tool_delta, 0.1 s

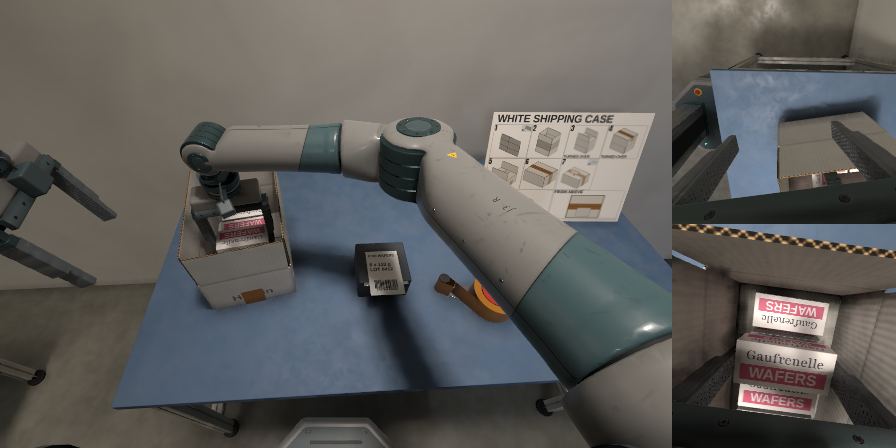R -215 566 419, 0 100 0, -98 0 -22, 116. L -405 410 296, 20 98 5, -22 0 97, 128. Base. Head 0 50. Camera 1457, 0 77 64, 100 0 0

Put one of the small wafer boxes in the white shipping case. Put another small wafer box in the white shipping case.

R500500530500500500495 L500500500 B500500500
